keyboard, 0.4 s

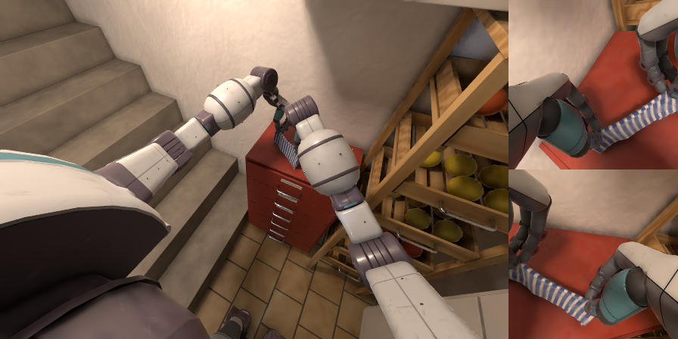R 192 584 570, -18 98 -1, 85 16 50, 0, tips 22 51 153, 30 68 152, 7 60 147. L 123 586 705, -12 98 -16, -90 -17 -40, 0, tips 23 -48 153, 30 -66 152, 7 -60 147. Camera 812, 0 78 62, 100 0 0

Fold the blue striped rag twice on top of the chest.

R> d8 f4 w4 L> d9 f4 w4 j1
